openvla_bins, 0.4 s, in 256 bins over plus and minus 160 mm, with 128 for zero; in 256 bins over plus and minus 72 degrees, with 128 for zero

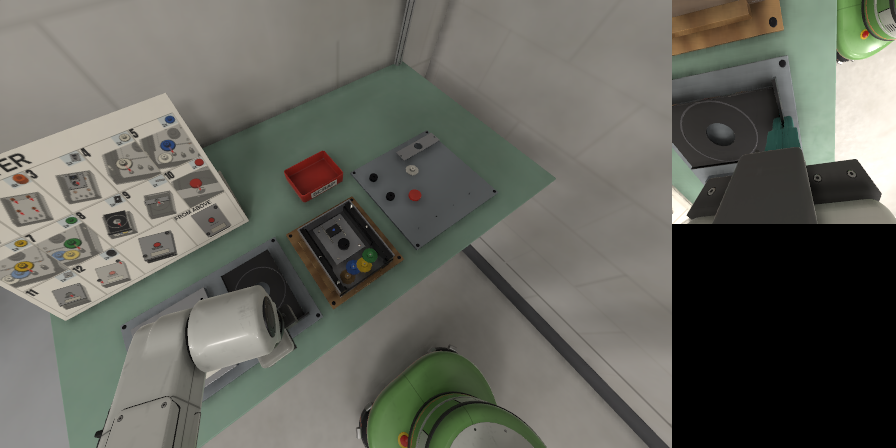R -109 211 472, 0 44 90, 56 75 -36, 3. Base. Head -34 64. Camera 542, 0 -44 -90

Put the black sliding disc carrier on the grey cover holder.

128 129 130 128 128 128 54 128 128 128 128 128
